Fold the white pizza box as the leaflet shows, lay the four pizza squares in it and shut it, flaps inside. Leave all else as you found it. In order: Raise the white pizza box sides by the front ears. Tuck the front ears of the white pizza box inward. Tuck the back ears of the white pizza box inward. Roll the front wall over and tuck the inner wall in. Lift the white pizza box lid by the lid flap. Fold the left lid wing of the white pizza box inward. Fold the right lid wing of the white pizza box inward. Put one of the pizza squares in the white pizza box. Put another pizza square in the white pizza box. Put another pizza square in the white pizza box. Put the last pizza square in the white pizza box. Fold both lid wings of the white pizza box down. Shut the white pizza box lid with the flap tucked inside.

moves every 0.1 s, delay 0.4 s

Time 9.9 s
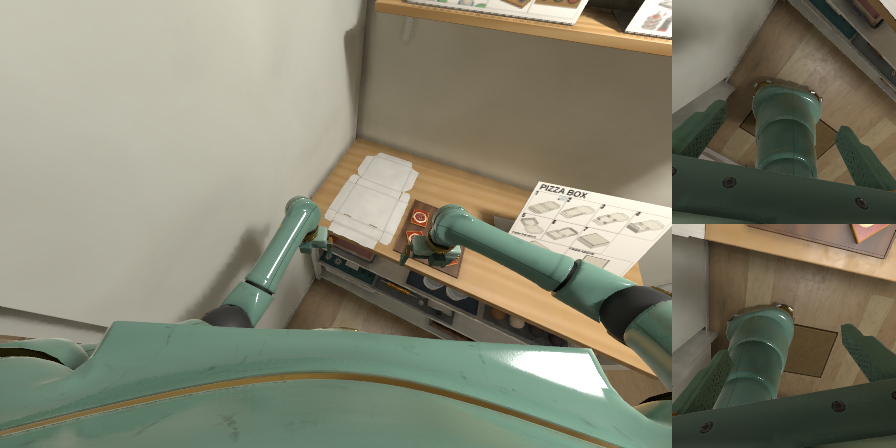C557 R563662316500600500600500495110e609588264 L478669329500600500600500495110e449612262

hold
B502500497
B506500491
L500500500 B512501482
B518501473
B522501465
R500500501 B525501460
B527501458
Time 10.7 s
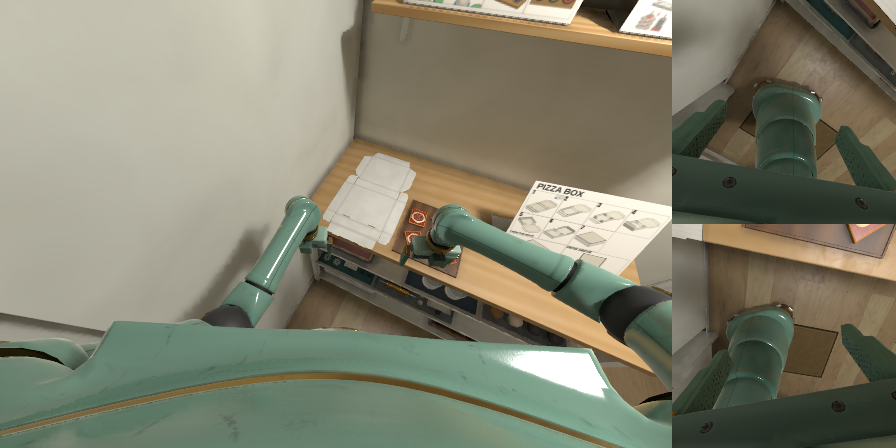C557 R563662317500600500600500495110e609588265 L478669329500600500600500495110e449612262

B528501458
B526501460
B523501465
B519501472
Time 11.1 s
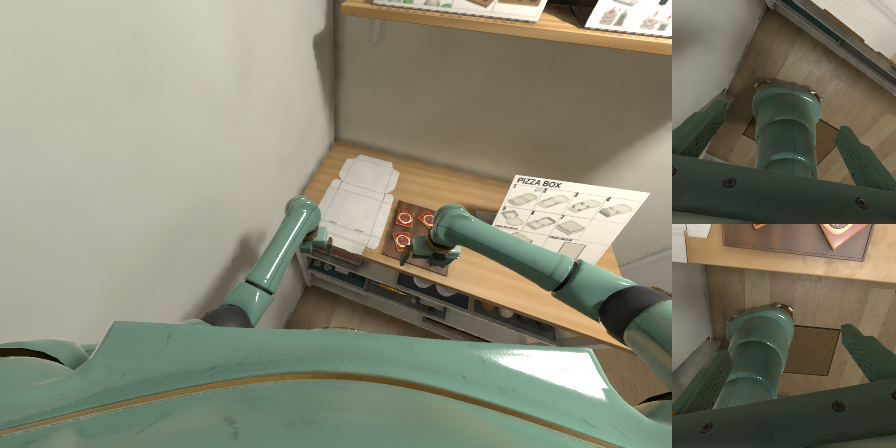C557 R563662316500600500600500495110e609588264 L478669329500600500600500495110e449612260

B513501480
B507500489
hold
hold
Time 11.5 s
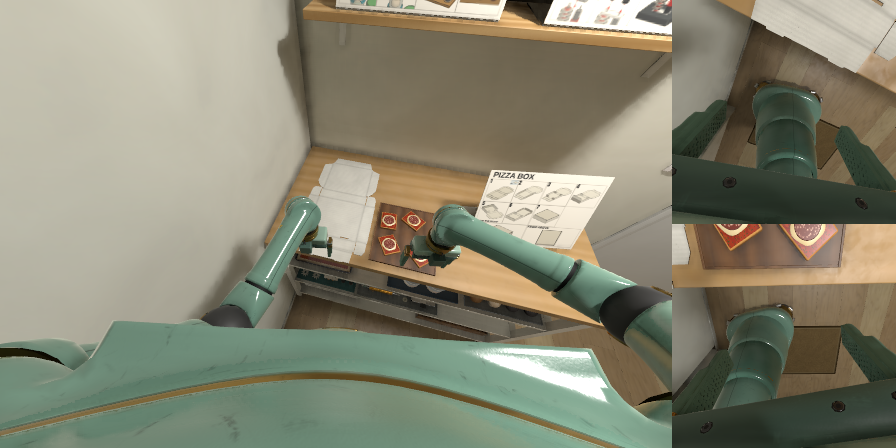C557 R563662316500600500600500495110e609588264 L478669328500600500600500495110e449612260

hold
hold
R499500500502498499500 L500499502501502501500
R498500500504496498496 L500498504502504501495
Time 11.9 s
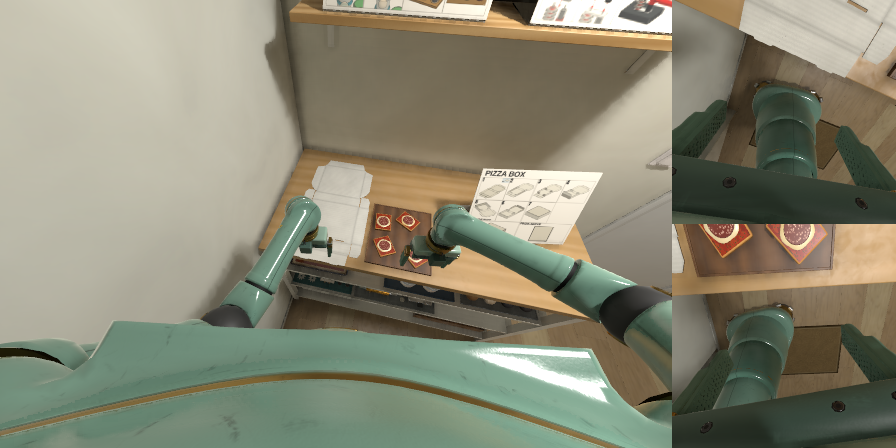C557 R563662316500600500600500495110e609588264 L478669329500600500600500495110e449612262

R497500499505494497500 L500498505502506501500
R496500499506494496500 L500498505502506502493
R495500499507494496500 L500497505503507502500
R495501500507493496495 L501497506503507502496
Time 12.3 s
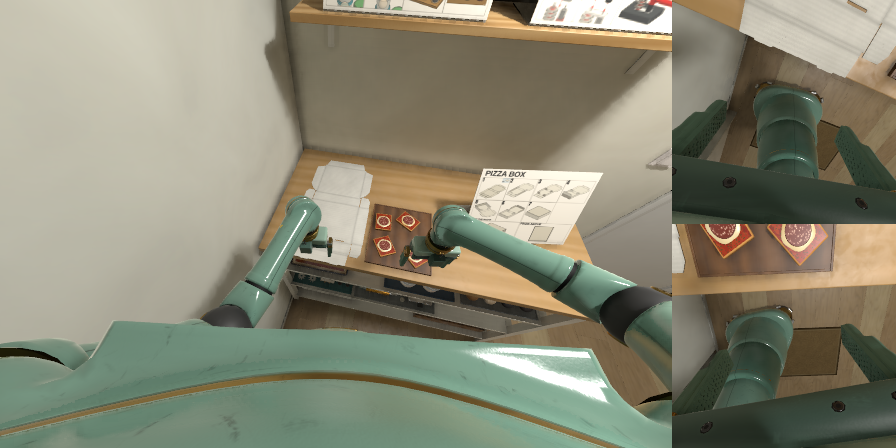C557 R563662316501600502600499497109e610588264 L478669329499600501600501493110e449612262

R495501500507492496500 L501497506503507502500
R494500500508492496497 L502497506503508502496
R494500499508492495500 L502496507503509502500
R494500499509492495496 L501496508503509502495
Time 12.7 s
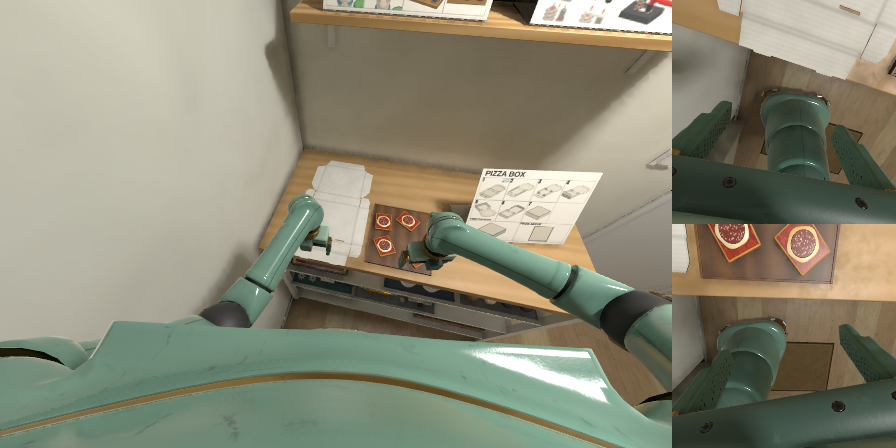C557 R562662316506599511600494506101e609589263 L478668331497600505599504484097e448612264

R493500499509491495500 L501496508504509503500
R493499500509490494497 L501496507504509503495
R493499500510490494500 L502496508504510503500
R492500499510490494496 L502496509504510503495
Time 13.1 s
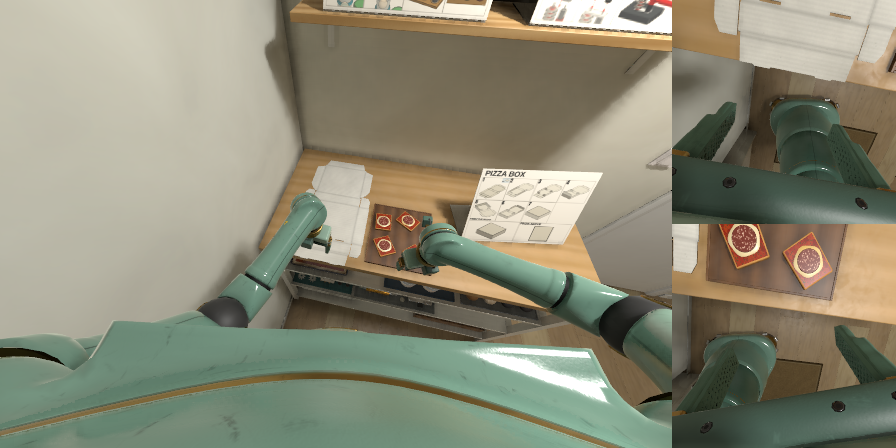C557 R559662316510597523598486516094e609591261 L479667334495599509596508472088e447611266

R492500499510490494500 L502496510504511503500
R492499500511489494496 L502496510504511503495
R491499500511489494500 L501496510504511503500
R491499500511489494496 L502496509505511503494
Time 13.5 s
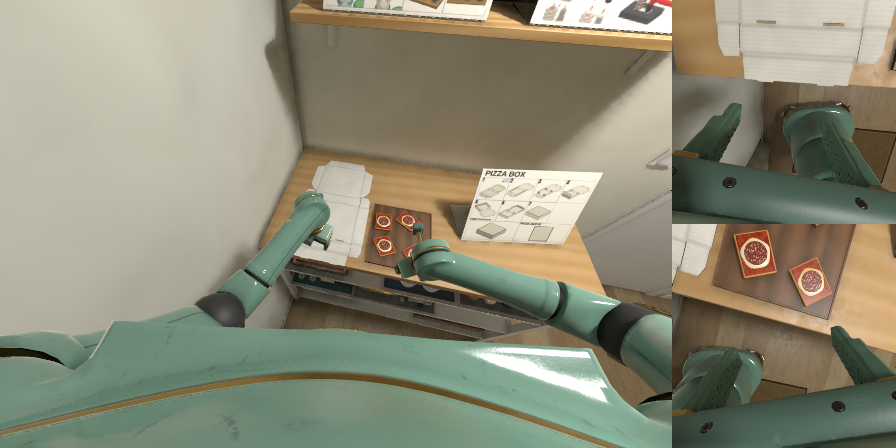C557 R556662316514592537593475527087e608593259 L479665338492598515591514460078e446610268

R491499500511489494500 L502496509505512503500
R491498499512488493495 L502495510504512503494
R491499499512488493500 L503495511504512503500
R490499499512488493496 L503495510505512503494
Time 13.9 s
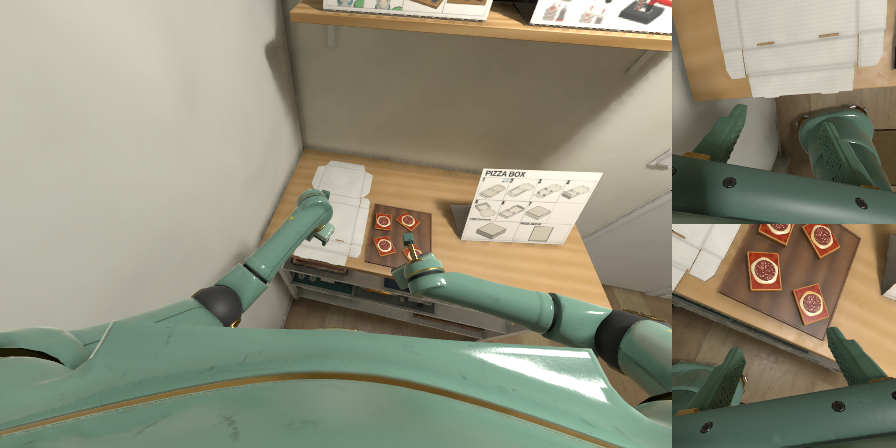C557 R553662316514584553585463536079e607595257 L480664342490597523582520447067e444609270

R490499499512488493500 L502495510505512503500
R489498498512488493496e498501502 L502495511505512503494
R489498498511488493500 L503495511505512503500
R489498499512488493495 L503495510505512503495
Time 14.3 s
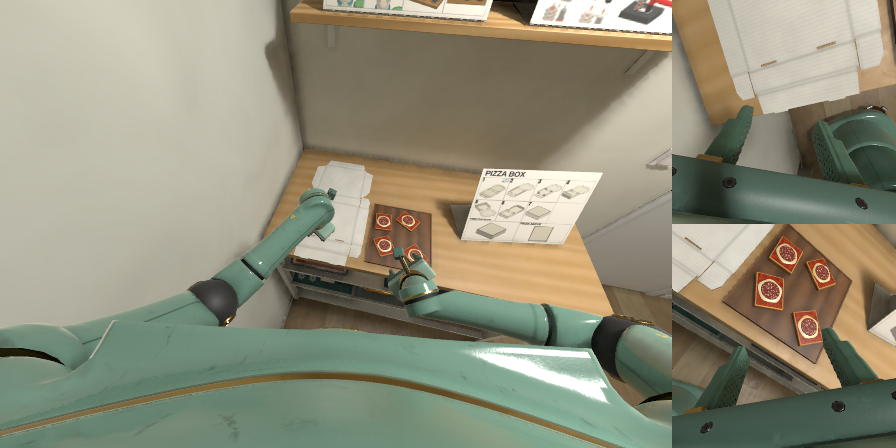C557 R549662316512572568574448542070e606596255 L481662346491595530571528435055e442608273

R489498498512488494500 L503494510505512503500
R489498498512488494496 L503494510504512503494
R489498498511488493500 L503495509504512504500
R489499498511488493496 L502495509505512504494
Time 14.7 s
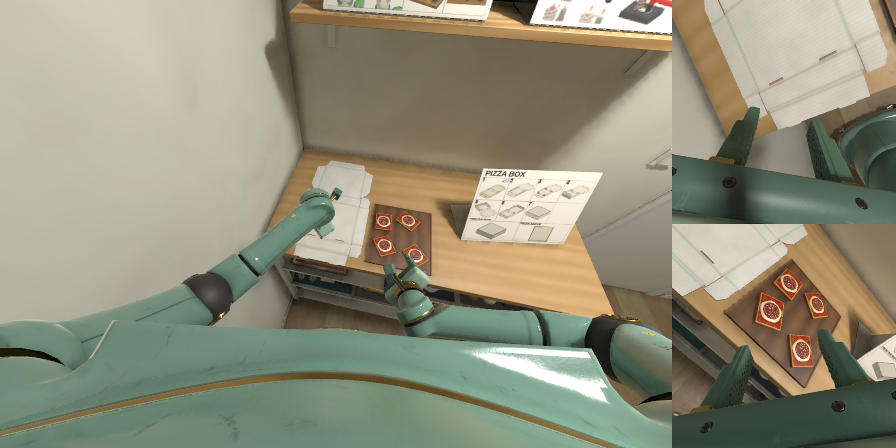C557 R545661316506559581560434544061e605597255 L482660351492592539557536426044e439607275

R489499498511488494500 L502495509505512503500
R489498498511488494496 L503495509504512503495
R490498497511489494500 L503495510504511503500
R490499497511489494497 L504495510504511503495
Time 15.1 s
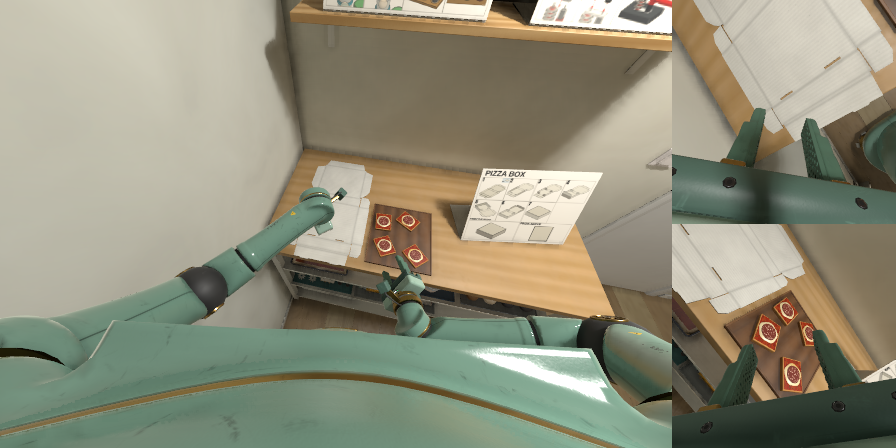C557 R540660315496544589546421541053e603598256 L484658355495589545542543420032e436605278

R490499497510489494500 L503496509504511503500
R490498498510490494496 L503496508504511502495
R490498497510490494500e494500507 L503496508504510502500e492493507
R490499496510490494497 L503496508504510502496
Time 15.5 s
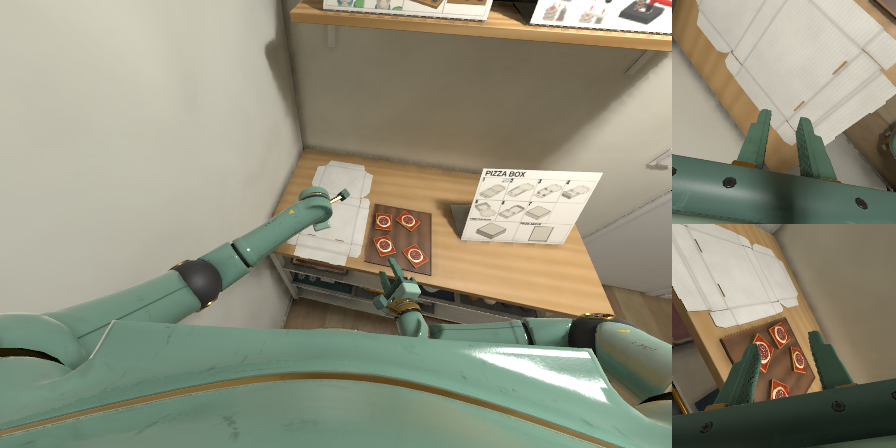C557 R536660314484530594532412534046e602599256 L485656359499586551526550417022e434603281

R492499497509491495500 L502495508504509503500
R492500497508491495500 L502496507504509503497
R492499497508491495500 L503496507503509502500
R492499497508492495495 L502496507503508502500
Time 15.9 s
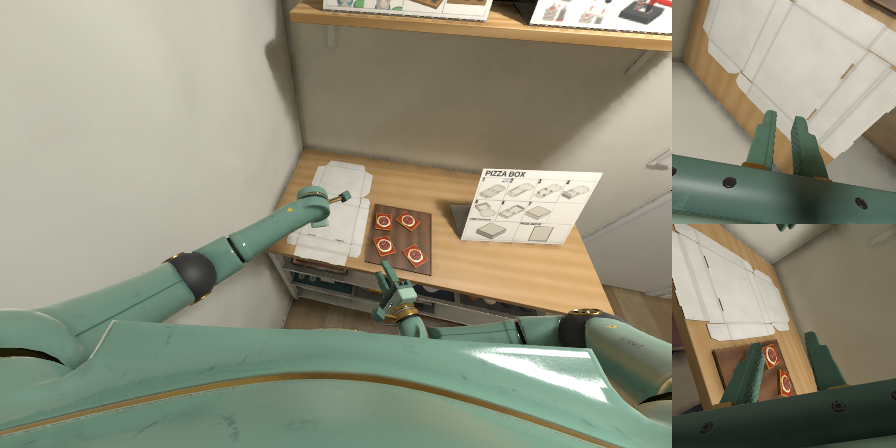C557 R531660313472518594520405525039e600600258 L486654363504583556511555418013e431601283

R492499498507493496500 L502497506503508502500
R492499497507493496500 L502497505503507502497
R493499497507493496500 L502497505503507502500
R494499497506493496496 L503497504502507502495
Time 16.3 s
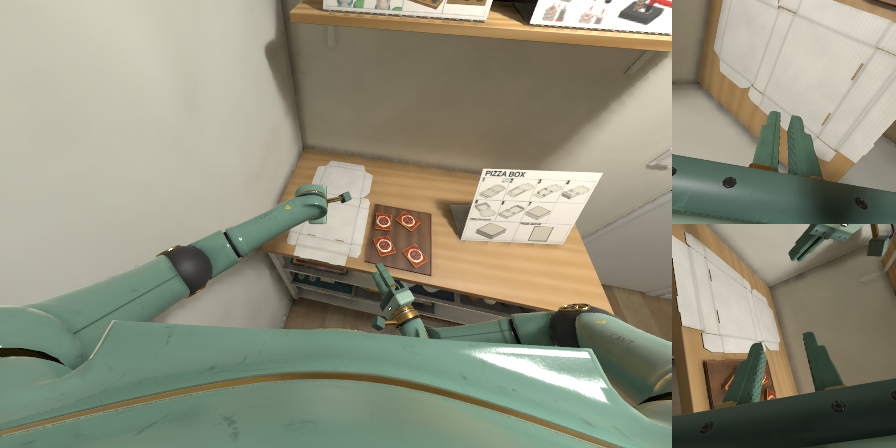C557 R528659312461510591510402515034e598600260 L487653366508580559498560420009e429599286

R495499498505494497500 L502497504502506501500
R495499499505495498500 L502497504502505501500
R497499499503497498500
R498500499
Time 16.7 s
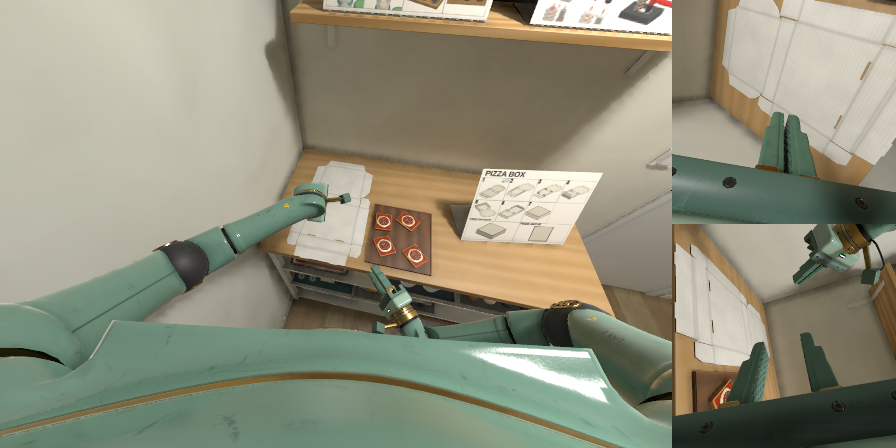C557 R525659311452503588503400505030e596601262 L488652368512578562488563423000e428598287

hold
hold
hold
R500503499e501504497 L500502500e500504499
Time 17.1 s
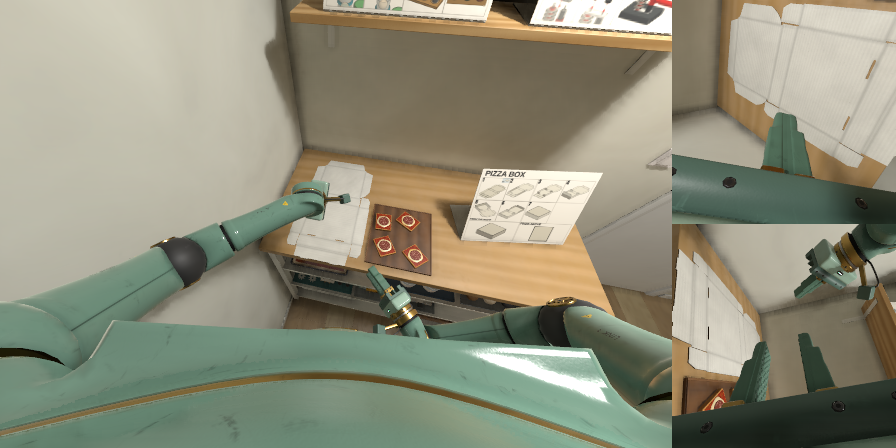C557 R523659311447500585500400500030e595601263 L489651370514577562483564425000e427596288

R500508499e503511491 L500507500e500510498
R500513499e504518487 L500514499e501517497
R500518499e504523487 L500518499e501522497
R500523500e502526487 L500523500e502525497
R500528500e499529487 L500528500e503526497
R500525500e499527490 L500526500e502525497
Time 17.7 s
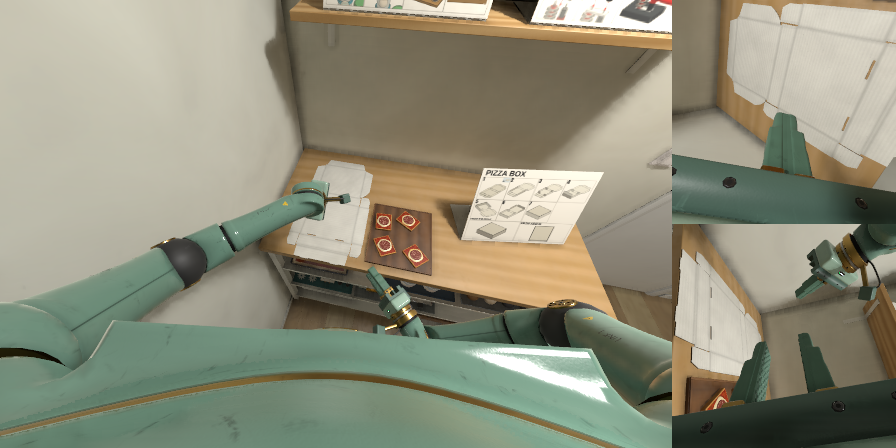C557 R523659310447500585500400500030e595601261 L489651370514577562483564425000e427597288

R500522499e501524493 L500522500e501524498
R501520499e502523495 L500520500e500523498
R500521499e501523494 L500521499e500524498
R500522500e500524494 L500522499e500524498
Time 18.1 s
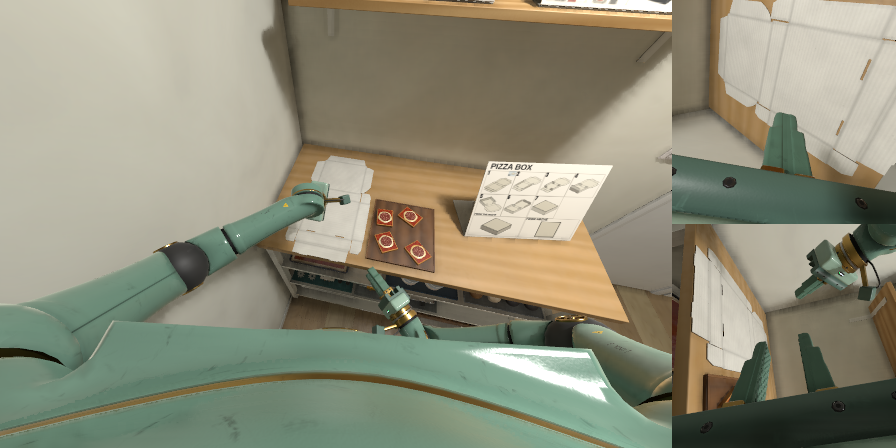C557 R523660310447500585500400500030e596603256 L489652369514577562483564425000e428598287

R500523500e500524495 L500522500e501524499
R500521499e501523496 L499521500e500524499
R500520500e501523496 L500521500e500524499
R500521500e501523495 L500521500e500524499
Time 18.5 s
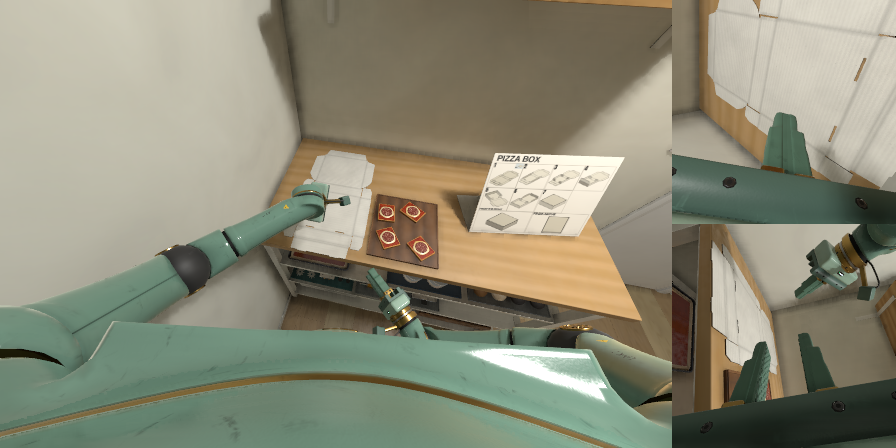C557 R523661310447500585500400500030e596604253 L489653369514577562483564425000e429599286

R500522499e501524495 L500521499e500524499
R500522499e500524496 L500522499e500524499
R500521500e501523496 L500521500e500524499
R500521500e500524496 L500521500e501524499
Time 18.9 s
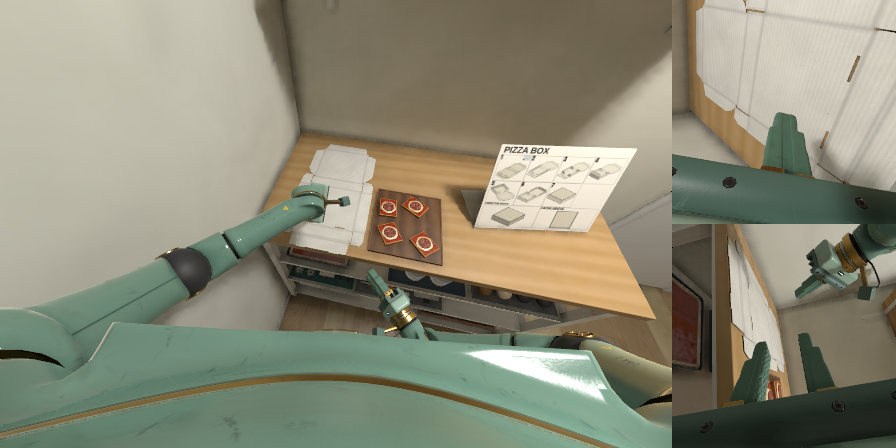C557 R523661309447500585500400500030e596605250 L489653369514577562483564425000e429600285

R500522500e500523495 L500521500e501524499
R500521500e500523495 L500521500e501524499
R500519499e502522495 L500519500e500524499
R500515499e505521495 L500515500e499524499
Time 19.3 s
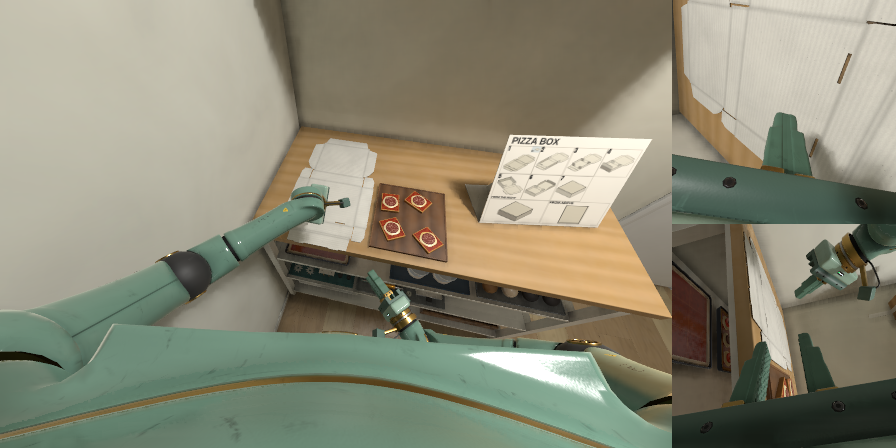C557 R523661308447500585500400500030e597606247 L489653368514577562483564425000e429601283

R500509500e504515495 L500509500e499518499
hold
hold
L500500499
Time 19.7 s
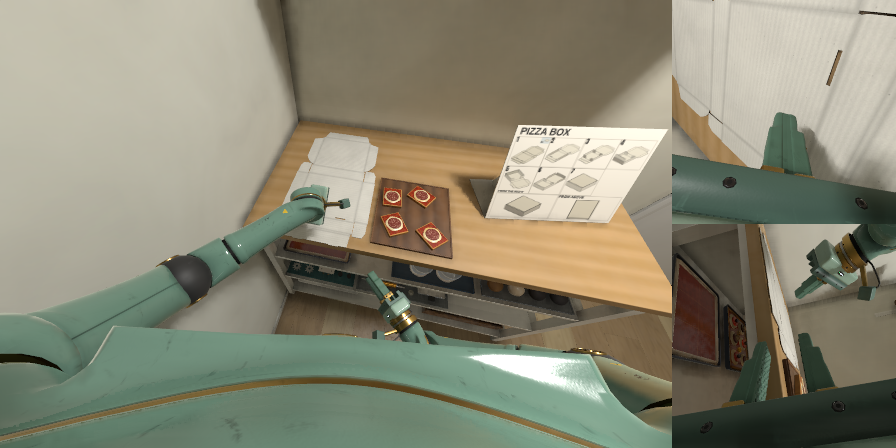C557 R523661307447500585500400500030e597606244 L489652367514577562483564425000e429602282

hold
hold
hold
L500502500
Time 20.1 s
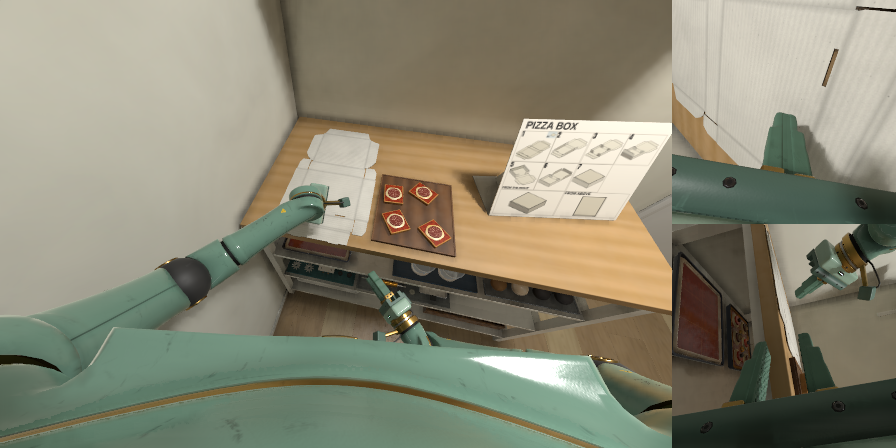C557 R523659307447500585500400500030e598606242 L488651366514577562483564425000e429602281

L500505500
L500506500
L499506499
L499506499
L500506499
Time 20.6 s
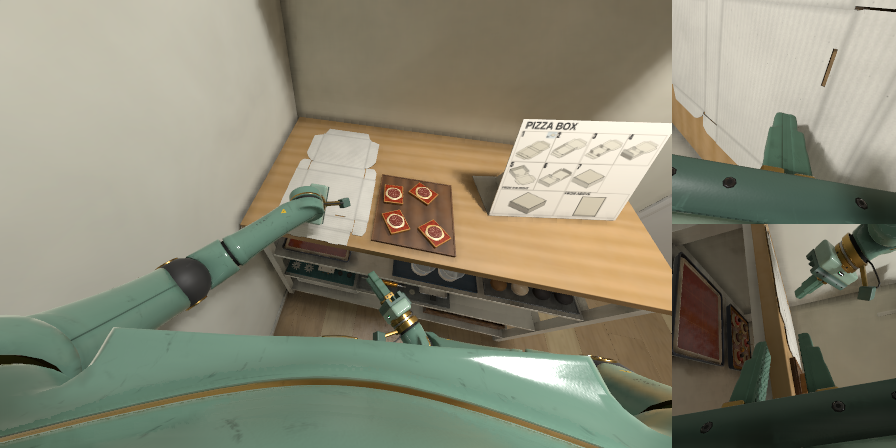C557 R523659307447500585500400500030e598606242 L489651366514577562483564425000e429602281

L500506499
L500505499
L500504500
L500503500
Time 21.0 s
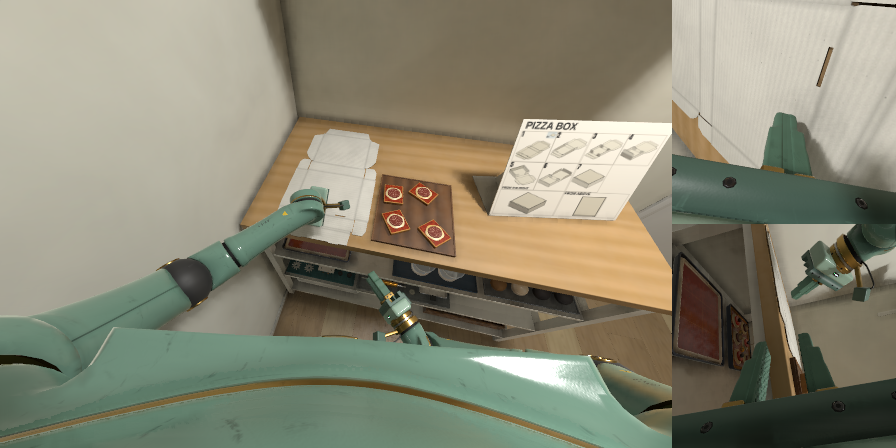C557 R523659307447500585500400500030e598606242 L488654366514577562483564425000e430602281

L500502501
L500503500
L500503500
L500503500
